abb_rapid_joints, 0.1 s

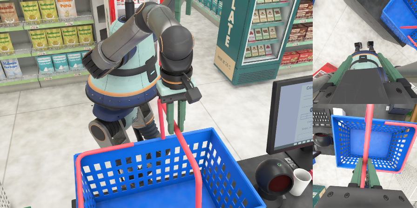R joints 135 -4 113 63 45 96 -7, 456 -436 417, 3 3 -100, -71 -70 -4, 14. L joints 146 0 -86 62 -38 115 -104, 282 -30 551, 0 0 -100, 0 -100 0, 80. Torso joints 370. Camera 658 -907 874, -38 70 -60, 88 48 0
T_ROB_R: MoveAbsJ [134.5,-4.4,112.9,63.3,45.4,96.5,-6.9], vmax, fine, tool0;
T_ROB_R: g_MoveTo 13.9;
T_ROB_L: MoveAbsJ [146.5,-0.2,-86.3,61.6,-37.5,115.1,-103.7], vmax, fine, tool0;
T_ROB_L: g_MoveTo 80.0;
Set_torso [370.4];

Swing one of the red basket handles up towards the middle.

T_ROB_R: MoveAbsJ [134.1,-4.3,111.9,63.5,44.0,96.5,-7.9], vmax, fine, tool0;
T_ROB_R: g_MoveTo 11.8;
